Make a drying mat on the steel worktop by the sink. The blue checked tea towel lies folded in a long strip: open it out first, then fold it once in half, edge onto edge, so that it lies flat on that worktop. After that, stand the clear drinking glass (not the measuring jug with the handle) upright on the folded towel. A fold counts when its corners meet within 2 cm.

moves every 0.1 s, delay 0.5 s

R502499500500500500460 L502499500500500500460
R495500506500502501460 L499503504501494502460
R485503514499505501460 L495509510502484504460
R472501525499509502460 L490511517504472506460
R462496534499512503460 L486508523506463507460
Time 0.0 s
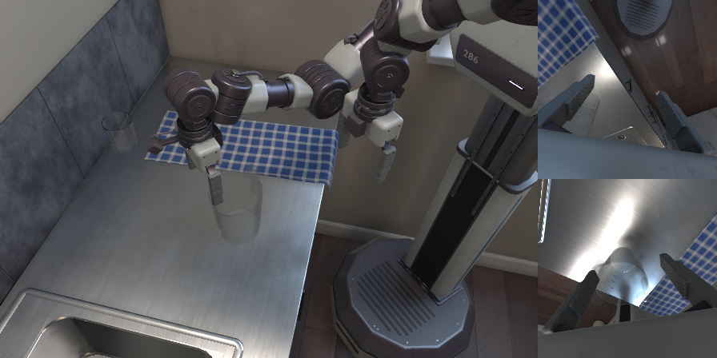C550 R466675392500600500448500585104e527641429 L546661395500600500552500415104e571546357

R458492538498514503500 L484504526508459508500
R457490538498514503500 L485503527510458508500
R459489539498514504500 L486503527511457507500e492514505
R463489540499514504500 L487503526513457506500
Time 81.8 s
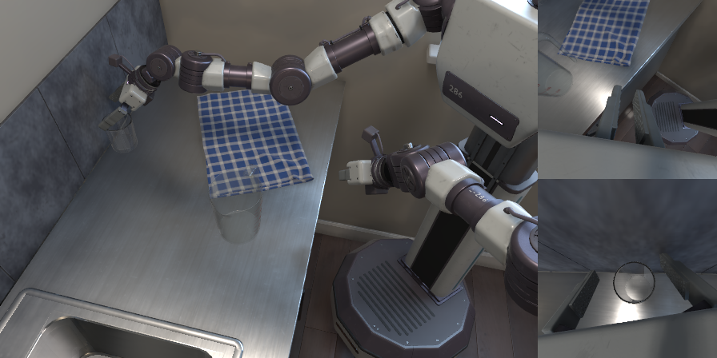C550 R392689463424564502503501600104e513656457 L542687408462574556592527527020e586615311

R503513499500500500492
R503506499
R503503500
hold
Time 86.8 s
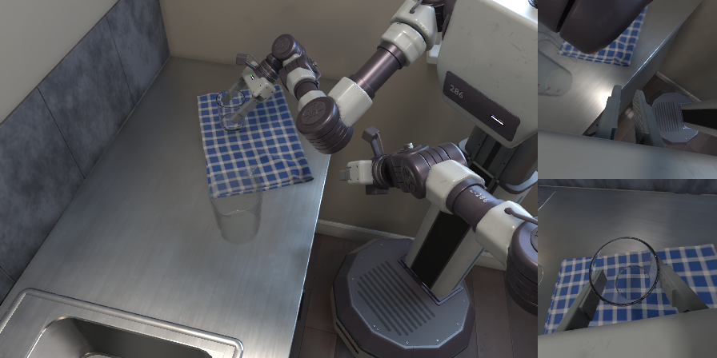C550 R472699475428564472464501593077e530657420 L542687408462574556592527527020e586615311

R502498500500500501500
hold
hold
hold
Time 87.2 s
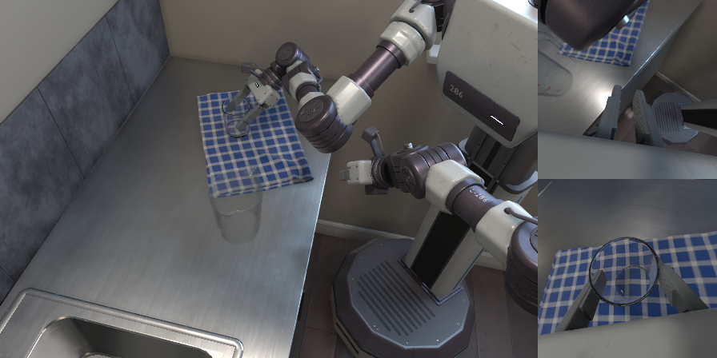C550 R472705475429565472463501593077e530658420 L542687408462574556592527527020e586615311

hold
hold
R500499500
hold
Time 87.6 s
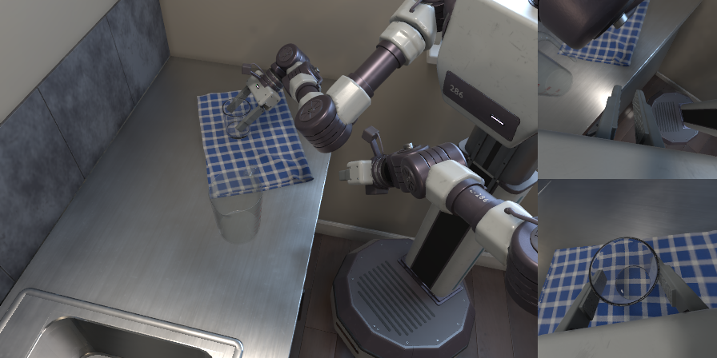C550 R473705475429564472463501593077e530657420 L542687408462574556592527527020e586615311

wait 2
R501499500500500500527
hold
R502499500
hold
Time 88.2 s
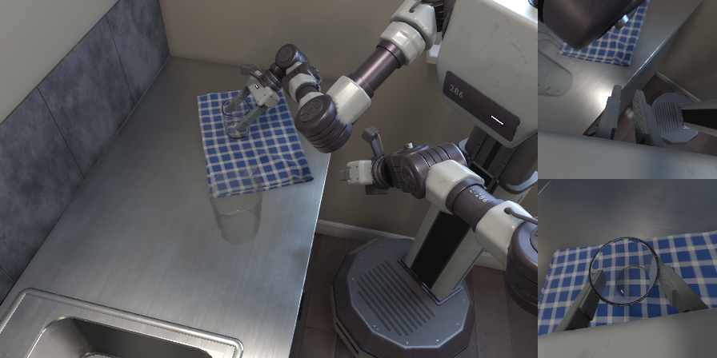C550 R472706475429564472463501593077e530657420 L542687408462574556592527527020e586615311

hold
hold
R501498500
R501491500
R502483500
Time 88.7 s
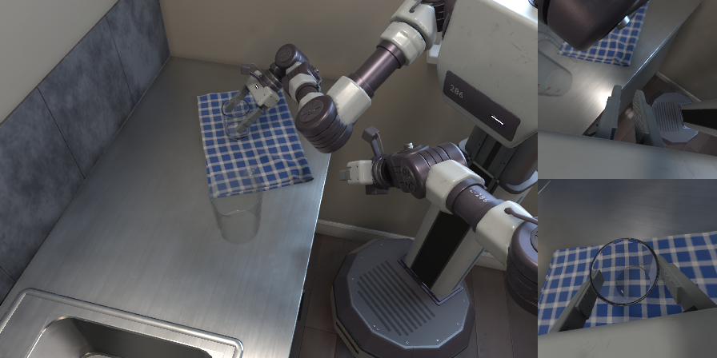C550 R472706475429564472463501593096e530658421 L542687408462574556592527527020e586615311

R502473500
R501465500
R500460499
R498457498500500501500
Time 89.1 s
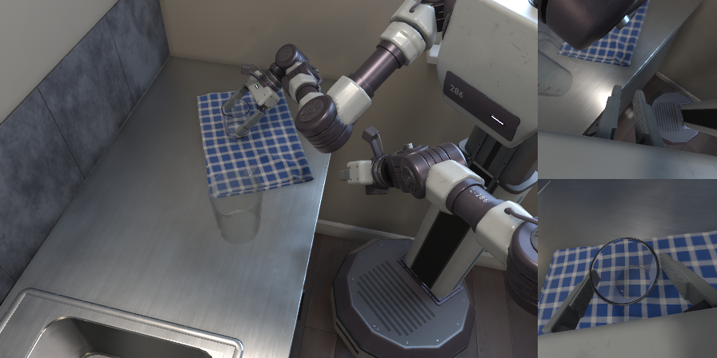C550 R472705475429564472463501593104e530658421 L542687408462574556592527527020e586615311

R492456494500500503500e495490497
R486456489500500505500e495486494
R484462487499501505500
R487470489499501504500
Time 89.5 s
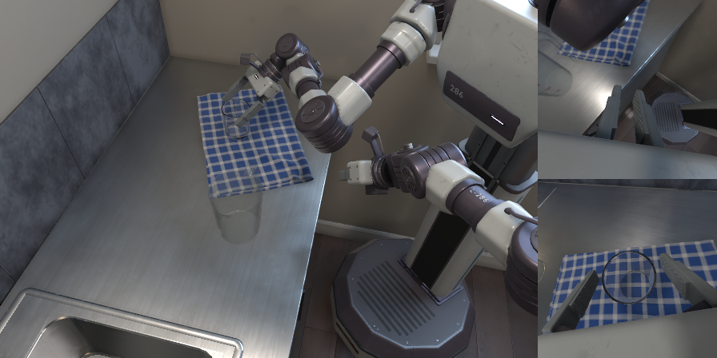C550 R472694475429565472464501593104e530657420 L542687408462574556592527527020e586615311

R493482494
R498492498500500502500
hold
hold
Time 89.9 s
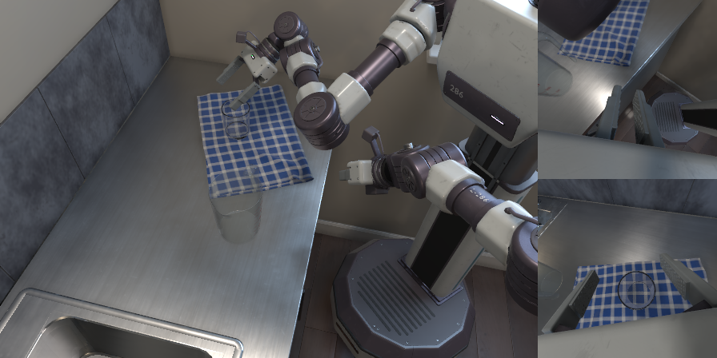C550 R468677472426562472464499593104e528653418 L542687408462574556592527527020e586615311

hold
hold
hold
hold
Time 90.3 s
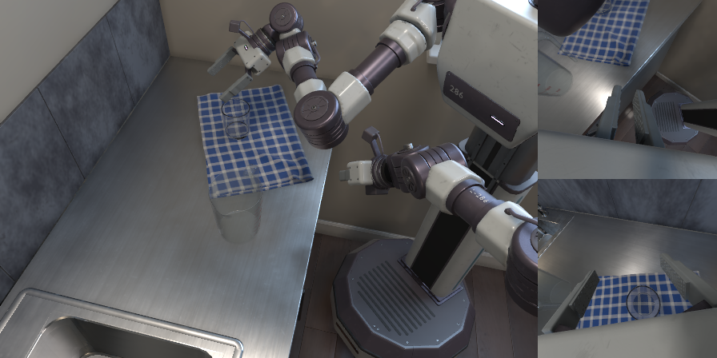C550 R465671470425560473465498594104e528652418 L542687408462574556592527527020e586615311

hold
hold
hold
hold
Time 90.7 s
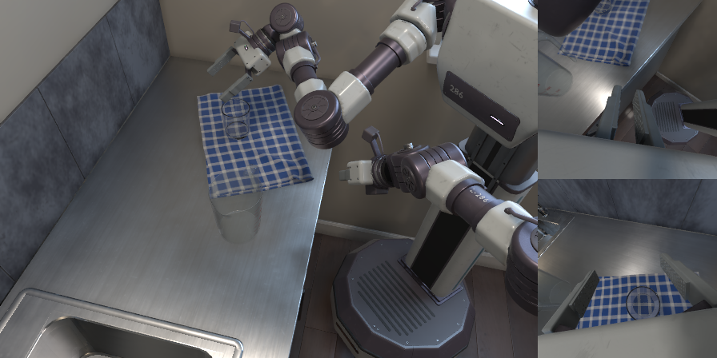C550 R465671470424559473465498594104e528652417 L542687408462574556592527527020e586615311

hold
hold
hold
hold
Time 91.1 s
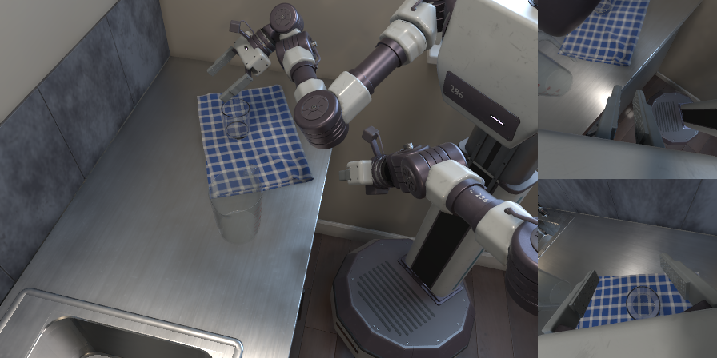C550 R465671470424559473465498594104e528652417 L542687408462574556592527527020e586615311

done
